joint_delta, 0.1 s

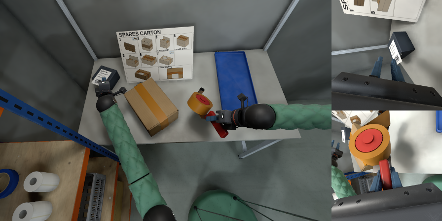R joints 13 47 -48 132 19 -66 -84, 565 -127 182, 55 32 -77, -36 -74 -57, 22. L joints 27 3 -4 73 16 -31 62, 1043 200 162, 92 -16 -36, -29 32 -90, 24. Torso joints 914. Base. Camera 414 157 845, 40 -19 -90, -52 -85 -6

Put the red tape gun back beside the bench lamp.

R511493483483461478481479 L508497512458518573503500 B500500500
